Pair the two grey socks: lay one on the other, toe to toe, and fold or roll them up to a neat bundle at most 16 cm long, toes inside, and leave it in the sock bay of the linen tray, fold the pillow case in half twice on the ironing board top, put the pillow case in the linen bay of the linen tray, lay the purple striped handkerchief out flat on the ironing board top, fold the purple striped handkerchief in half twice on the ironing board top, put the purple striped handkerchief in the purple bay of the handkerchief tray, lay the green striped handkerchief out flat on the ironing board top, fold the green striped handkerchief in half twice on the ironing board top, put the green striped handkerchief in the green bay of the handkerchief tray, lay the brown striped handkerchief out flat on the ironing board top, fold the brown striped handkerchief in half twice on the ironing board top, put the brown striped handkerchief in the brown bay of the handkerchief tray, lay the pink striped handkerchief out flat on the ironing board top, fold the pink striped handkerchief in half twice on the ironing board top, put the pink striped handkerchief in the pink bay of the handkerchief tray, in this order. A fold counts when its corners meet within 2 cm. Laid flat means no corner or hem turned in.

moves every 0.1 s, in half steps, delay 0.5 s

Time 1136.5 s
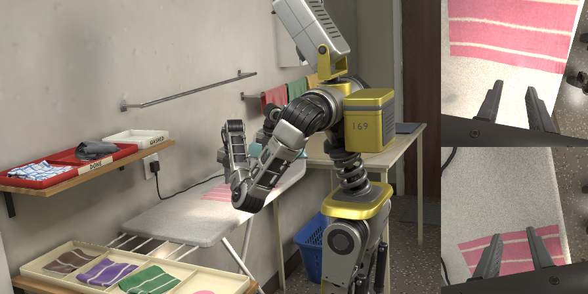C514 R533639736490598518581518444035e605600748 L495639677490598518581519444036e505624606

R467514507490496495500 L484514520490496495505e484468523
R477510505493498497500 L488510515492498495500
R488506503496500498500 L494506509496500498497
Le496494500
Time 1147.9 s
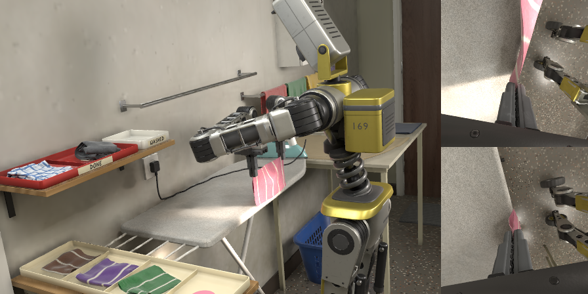C514 R544632720505600497584494446002e605589753 L514632673505600497584494446002e480586610

R473528517496500493500 L471528518496500493500
R473530517497500495500 L473530517497500495500
R472530516498500497500 L475530516497500495500
R473530513498500497500 L476530515
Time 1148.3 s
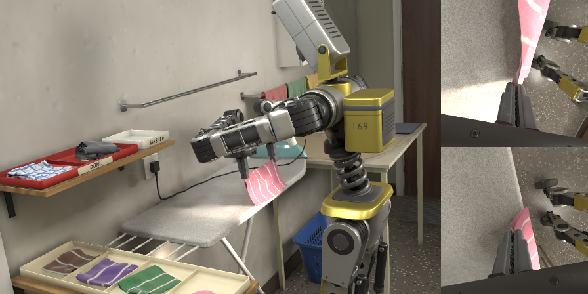C514 R537636725512599492583486447002e598591752 L507636678512599492583486446002e481587613

R473532513498500497500 L476530515498500497500
R475532514498500497500 L474530515498500497500
R475532514498500497500 L474530515498500497500
R474530515498500497500 L474532515498500497500
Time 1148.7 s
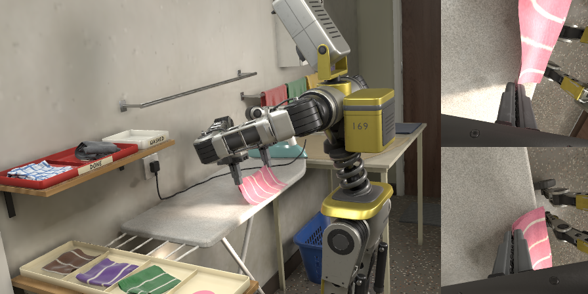C514 R531643728517598489583480447002e592593750 L501642682517598489582480447002e483589616

R476526515497500495500 L474530515497500495500
R483518514 L480522513
R488512508499500498500 L488512510499500498500
R494506502
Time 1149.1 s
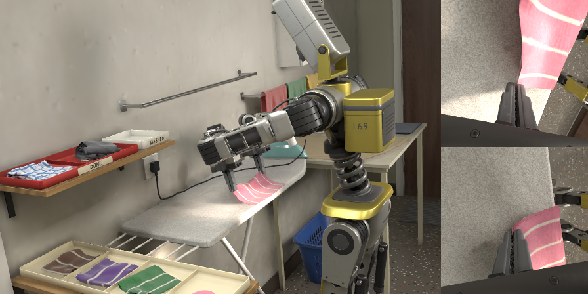C514 R525650731520597487582477448002e586595747 L495649685520597487582477447002e486591620

R498502501
hold
hold
R498498501501502497514 L498500501499500498515
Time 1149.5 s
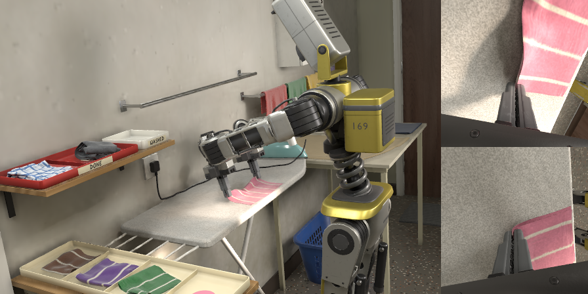C514 R521654734522596486581473448002e581596744 L491654688523596485581473448002e489592625

R497498502500502496518 L497498502499498498518
R493496504 L496496505
R493494504500500500510 L493494504500500500510
R494494506 L493494504
R496496505 L495496503
